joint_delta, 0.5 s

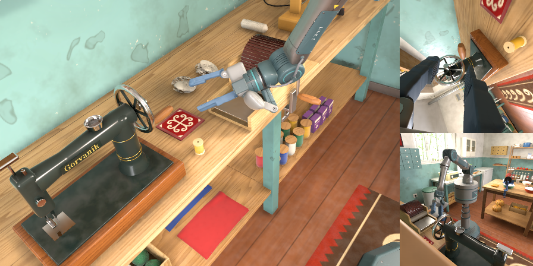R joints 83 59 96 128 56 150, 278 -715 176, 73 -61 -29, 24 63 -74, 55. Torso joints 267. Camera 803 -160 772, -50 -55 -67, -65 75 -13

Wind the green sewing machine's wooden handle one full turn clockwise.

done
